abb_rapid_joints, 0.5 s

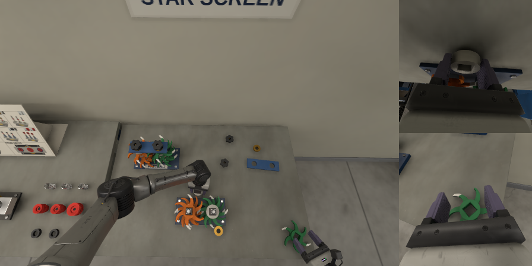R joints -18 66 -77 83 -109 -62 -19, 106 -443 79, 83 33 -45, 37 -93 0, 67. L joints 34 9 -88 69 56 -77 -124, 307 6 26, -34 5 -94, -15 -99 0, 51. Torso joints 593. Base. Head 0 66. Camera 219 0 919, 41 0 -91, 0 -100 0
T_ROB_R: MoveAbsJ [-17.6,65.9,-77.5,83.2,-108.9,-62.3,-19.2], vmax, fine, tool0;
T_ROB_R: g_MoveTo 66.9;
T_ROB_L: MoveAbsJ [34.2,9.1,-88.2,68.9,56.3,-76.8,-124.2], vmax, fine, tool0;
T_ROB_L: g_MoveTo 50.8;
Set_torso [592.9];
Set_base [0.0,0.0,0.0];
Set_head [0.1,66.0];

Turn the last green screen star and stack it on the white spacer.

T_ROB_L: MoveAbsJ [38.8,14.5,-85.4,87.8,59.3,-87.8,-114.3], vmax, fine, tool0;
T_ROB_L: g_MoveTo 42.8;
Set_base [-0.1,0.0,0.0];
Set_head [0.2,66.0];
